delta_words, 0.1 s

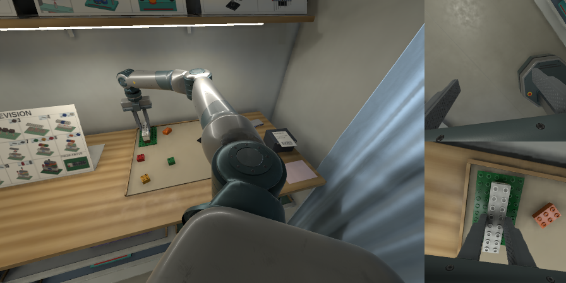R -367 501 686, -1 100 0, 96 1 29, 31. L -567 155 -418, 0 100 0, 30 0 95, 128. Base. Head -72 41. Camera 580, 0 66 75, 100 0 0

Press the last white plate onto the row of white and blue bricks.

R right 1 down 6 tipaway 0 close 31 L right 0 tipaway 0 B500500500
